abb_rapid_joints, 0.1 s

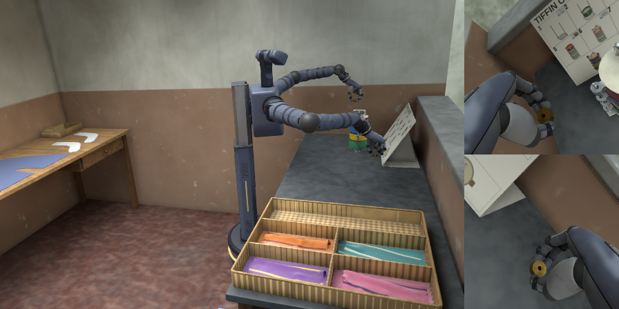R joints 96 72 -104 107 64 -53 45, 555 -356 919, -1 0 -100, 100 1 -1, 16, tips 15 31 124, 25 63 125, 5 62 124, -10 43 56, -22 42 51. L joints 104 53 -92 86 86 -64 20, 641 279 1061, 0 0 -100, -96 27 0, 17, tips 16 -29 124, 23 -61 125, 6 -62 125, -10 -43 56, -22 -42 51. Torso joints 655. Base. Camera -106 -2141 1630, -4 94 -34, 100 1 -8
T_ROB_R: MoveAbsJ [96.1,71.9,-104.5,107.5,63.7,-52.8,45.5], vmax, fine, tool0;
T_ROB_R: g_MoveTo 16.0;
T_ROB_R: Set_thumb [15.0,31.4,123.7];
T_ROB_R: Set_index [24.5,62.8,124.9];
T_ROB_R: Set_middle [5.4,62.0,124.5];
T_ROB_R: Set_ring [-10.1,42.9,55.8];
T_ROB_R: Set_little [-21.8,41.6,50.9];
T_ROB_L: MoveAbsJ [103.7,52.8,-92.5,86.0,86.1,-63.9,19.8], vmax, fine, tool0;
T_ROB_L: g_MoveTo 17.3;
T_ROB_L: Set_thumb [16.0,-29.3,124.2];
T_ROB_L: Set_index [23.5,-60.9,125.3];
T_ROB_L: Set_middle [6.3,-62.2,125.3];
T_ROB_L: Set_ring [-10.5,-43.0,56.0];
T_ROB_L: Set_little [-22.1,-41.9,50.7];
Set_torso [654.7];
Set_base [0.0,0.0,0.0];

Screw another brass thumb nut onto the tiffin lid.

T_ROB_R: MoveAbsJ [94.8,70.0,-102.5,112.7,60.4,-54.8,50.4], vmax, fine, tool0;
T_ROB_R: g_MoveTo 1.1;
T_ROB_R: Set_thumb [17.2,50.6,116.8];
T_ROB_R: Set_index [22.4,52.8,121.7];
T_ROB_R: Set_middle [5.3,53.5,120.8];
T_ROB_R: Set_ring [-10.1,43.6,55.2];
T_ROB_R: Set_little [-21.2,41.2,51.4];
T_ROB_L: MoveAbsJ [104.8,51.8,-94.1,87.9,81.8,-65.0,29.4], vmax, fine, tool0;
T_ROB_L: g_MoveTo 2.2;
T_ROB_L: Set_thumb [17.2,-44.5,120.0];
T_ROB_L: Set_index [22.2,-53.3,122.9];
T_ROB_L: Set_middle [6.1,-53.9,121.9];
T_ROB_L: Set_ring [-10.7,-43.3,55.9];
T_ROB_L: Set_little [-21.7,-41.9,50.6];
Set_torso [657.9];
